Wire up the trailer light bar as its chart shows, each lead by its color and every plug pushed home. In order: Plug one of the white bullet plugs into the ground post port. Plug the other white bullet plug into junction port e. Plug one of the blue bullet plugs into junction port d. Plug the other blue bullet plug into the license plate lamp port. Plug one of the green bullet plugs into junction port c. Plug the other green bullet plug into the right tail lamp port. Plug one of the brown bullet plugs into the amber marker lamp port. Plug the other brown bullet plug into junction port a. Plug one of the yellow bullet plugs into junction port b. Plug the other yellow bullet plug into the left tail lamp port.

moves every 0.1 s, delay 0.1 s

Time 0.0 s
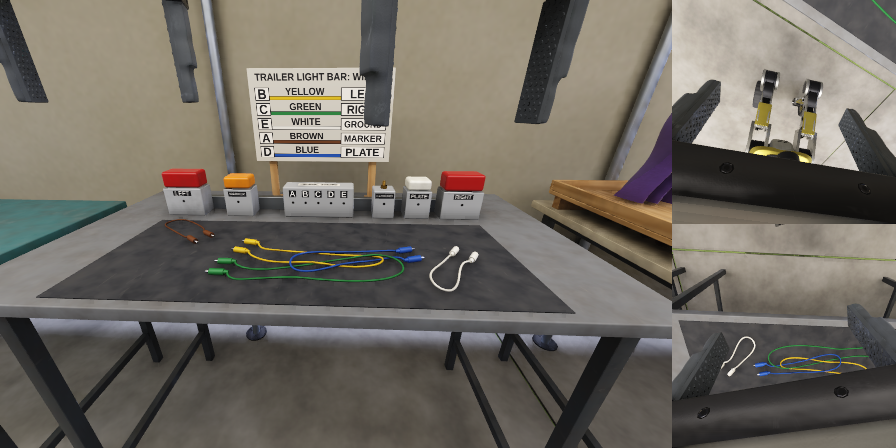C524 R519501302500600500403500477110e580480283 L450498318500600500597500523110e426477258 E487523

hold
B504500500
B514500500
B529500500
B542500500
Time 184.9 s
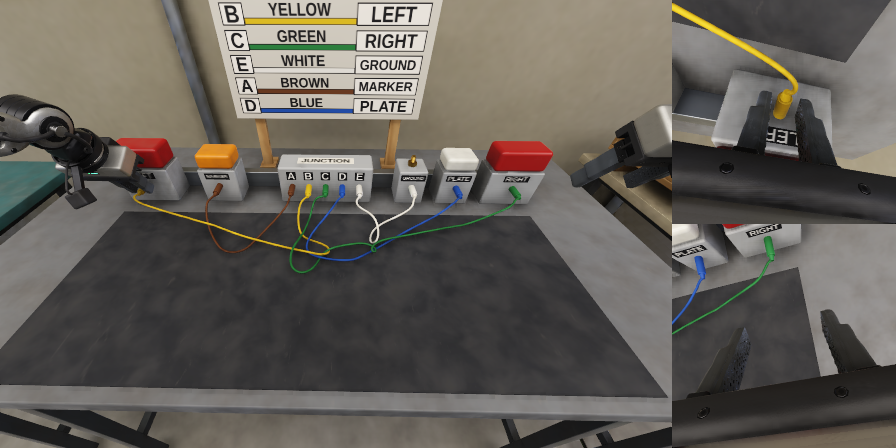C543 R594555335501586550600500498066e627524246 L395585372500587550400499502024e382521276 E500543

L500489495500500499500
L500482492
L500479488500500500503
L501475484
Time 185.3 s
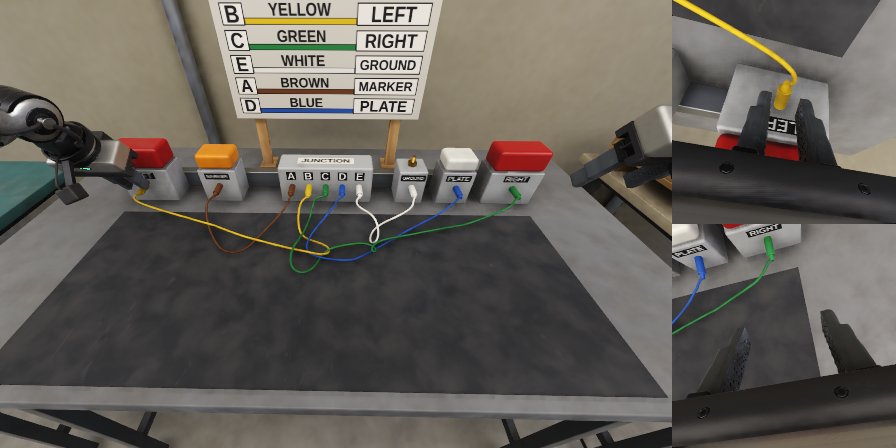C543 R594555335501586550600500498066e627524246 L395579370501586550400500502024e379519271 E500543

L502472479500500500509
L503471476
L503473475500500500514
L506475474
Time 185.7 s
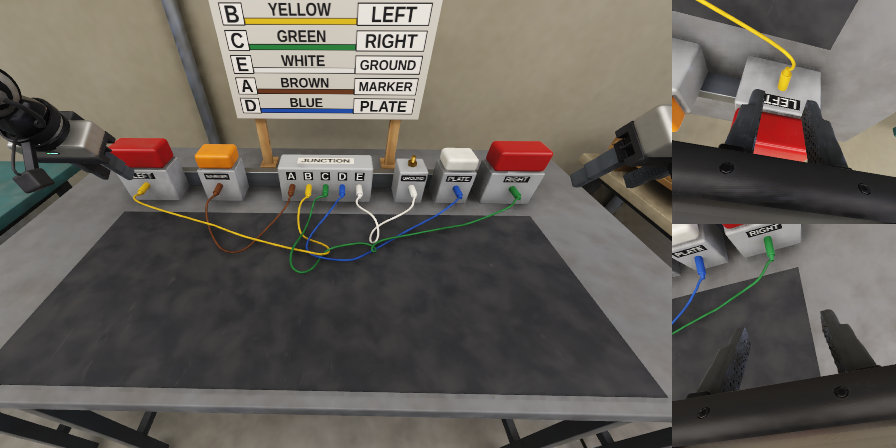C543 R594555335501586550600500498066e627524246 L396567360501586551400500502049e375518262 E500543

L508478472499500500511
L508481474
L507485478500500499505
L505490483
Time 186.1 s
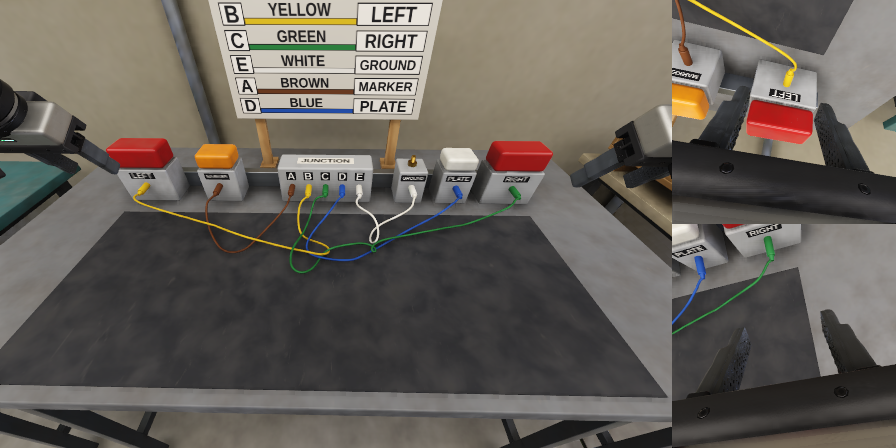C543 R594555335501586550600500498066e627524246 L399558349501586551400500502066e372520253 E500543

L504493488
L502497493499500500500
L501499498
hold
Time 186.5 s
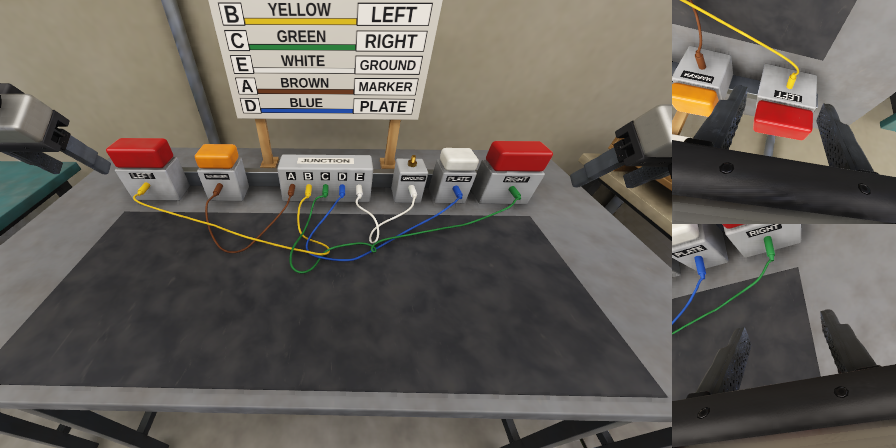C543 R594555335501586550600500498066e627524246 L400555344501586550400500502066e371520251 E500543

hold
hold
hold
hold
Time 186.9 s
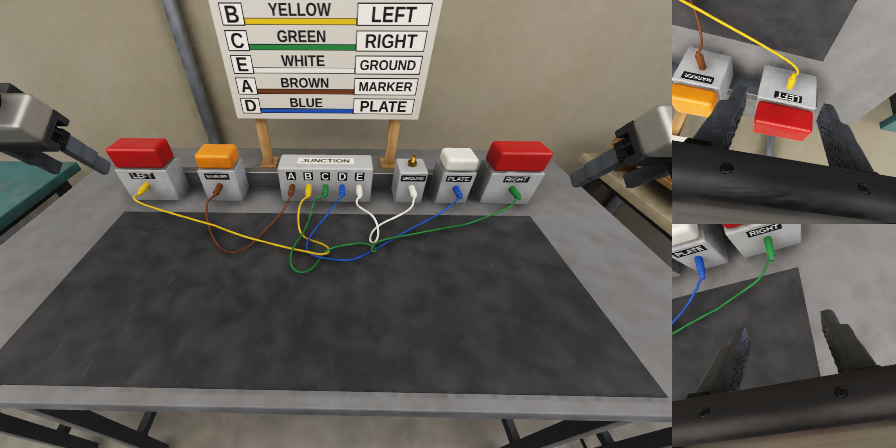C543 R594555335501586550600500498066e627524246 L400555344501587550400500502066e371520251 E500543

hold
hold
hold
hold
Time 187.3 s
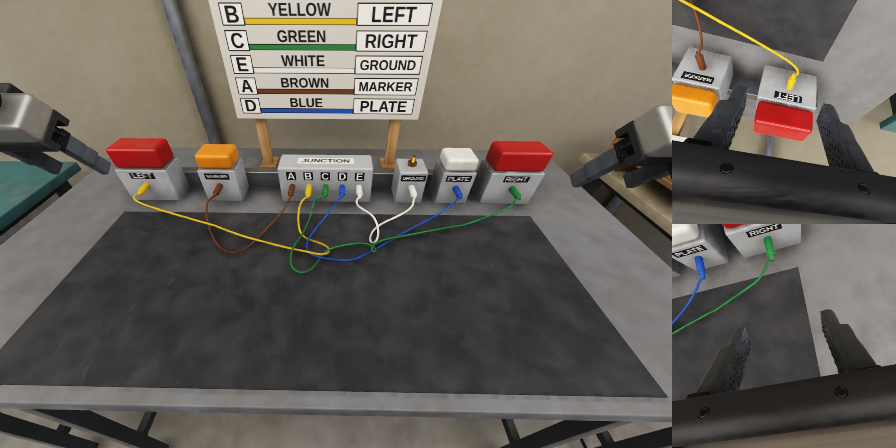C543 R594555335501586550600500498066e627524246 L400555344501587550400500502066e371520251 E500543

done
